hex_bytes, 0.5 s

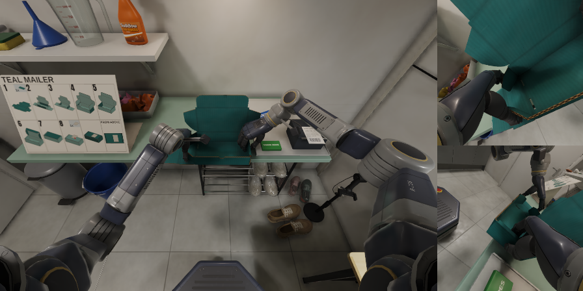R 121 530 447, -10 99 -2, -98 -10 -17, 3, tips 15 41 123, 20 60 124, 5 59 123, -13 56 120, -28 59 109. L -126 534 444, 0 100 7, 1 7 -100, 89, tips 14 -1 125, 20 -105 120, 4 -106 121, -12 -115 116, -28 -113 96. Base. Head 0 49. Camera 560, 0 75 66, 100 0 0

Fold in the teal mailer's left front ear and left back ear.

800800800800800800FFF80080080080080080080080080080080080080080080081E8037FF800800800B7B80D6627C87FB96A83680195780780192382B80D8E587C800800800800800
